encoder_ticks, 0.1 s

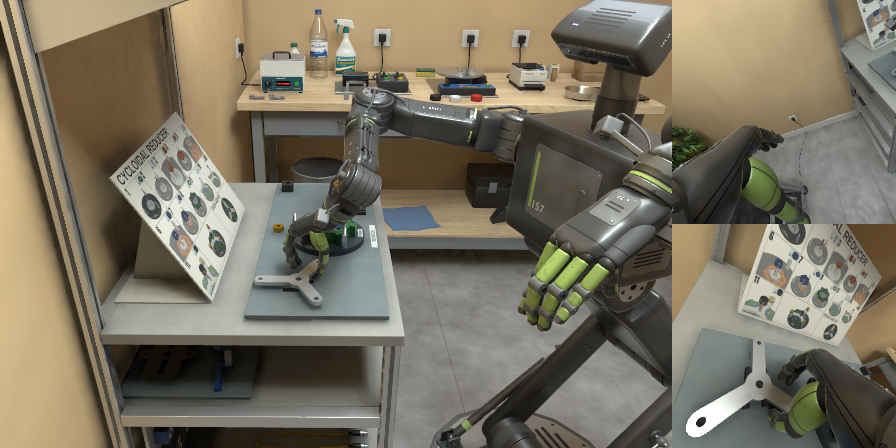R joints 99 33 -106 102 63 -96 118, 522 -192 46, 0 -1 -100, 65 -76 1, 42, tips 15 19 124, 23 75 125, 6 76 125, -10 40 66, -21 39 59. L joints 118 79 -73 129 -86 98 -130, 351 307 261, -1 0 -100, -100 -1 1, 96, tips 15 12 123, 21 -106 124, 4 -106 125, -13 -107 122, -28 -104 102. Torso joints 353. Base. Camera 781 691 618, -30 -83 -46, -94 34 1
3177,2428,847,3211,2760,950,3395,42,15,19,124,23,75,125,6,76,125,-10,40,66,-21,39,59,3392,2949,1217,3510,1069,3161,567,96,15,12,123,21,-106,124,4,-106,125,-13,-107,122,-28,-104,102,353,0,0,2048

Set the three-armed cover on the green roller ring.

3163,2429,844,3210,2751,959,3401,43,15,18,124,23,76,125,6,76,125,-10,40,65,-21,39,59,3392,2949,1217,3510,1069,3161,567,96,15,12,123,21,-106,124,4,-106,125,-13,-107,122,-28,-104,102,353,0,0,2048
